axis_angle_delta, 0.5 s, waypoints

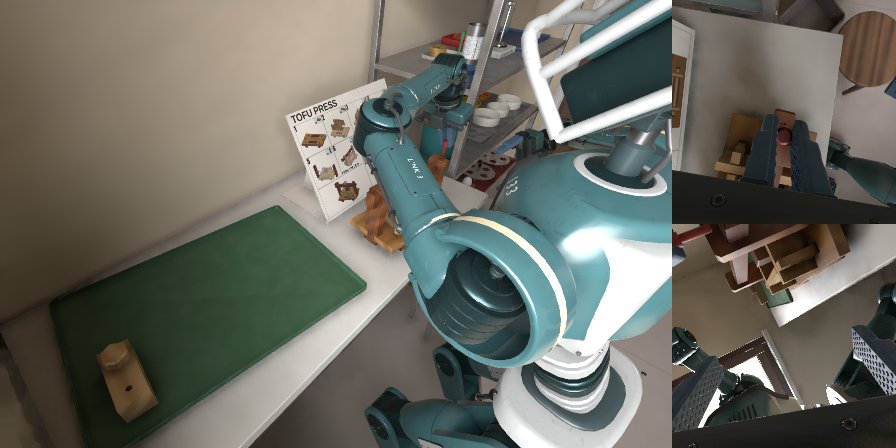R 307 -315 976, 15 94 -32, -20 -29 -94, 110. L 439 -238 1026, 4 -37 -93, -99 -11 0, 12. Base. Camera -54 525 1448, 59 -48 -64, -61 -79 3

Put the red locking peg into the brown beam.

left position: -0.2 0.0 -0.5; rotation: -0.12 0.33 0.94 0.1; gripper: 0.0
base: 0.0 0.0 0.0
